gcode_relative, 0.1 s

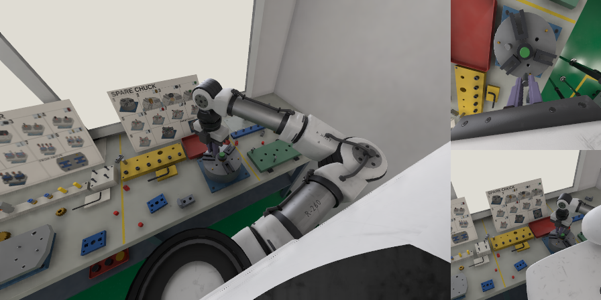R 594 -154 1020, 0 0 -100, -86 -51 0, 12. Base. Head -26 49. Camera 240 -34 1444, 60 -29 -75, -44 -90 0

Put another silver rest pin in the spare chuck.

G91 G1 X-1.4 Y-1.8 Z-8.2 A0.0 B0.0 C0.0 S0.0
